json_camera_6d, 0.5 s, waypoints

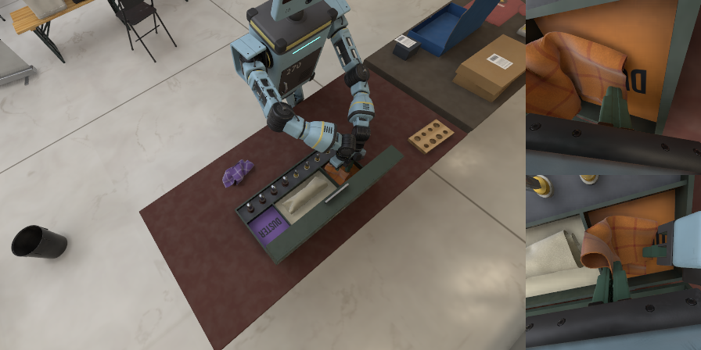R 377 -36 1248, 9 45 89, 79 -57 21, 3. L 452 -30 1326, -12 84 53, 94 -6 32, 0. Base. Camera 2036, -9 -45 -89
{"right": {"position": [0.377, -0.036, 1.248], "rotation": [-0.604, -0.686, 0.405, 0.792, -0.573, 0.210], "gripper": 0.003}, "left": {"position": [0.452, -0.030, 1.326], "rotation": [-0.304, -0.542, 0.783, 0.944, -0.064, 0.322], "gripper": 0.000}, "base": [0.000, 0.000, 0.000]}

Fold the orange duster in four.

{"right": {"position": [0.377, -0.036, 1.248], "rotation": [-0.605, -0.685, 0.405, 0.791, -0.574, 0.211], "gripper": 0.000}, "left": {"position": [0.460, -0.021, 1.323], "rotation": [-0.291, -0.509, 0.810, 0.950, -0.056, 0.307], "gripper": 0.000}, "base": [0.000, 0.000, 0.000]}
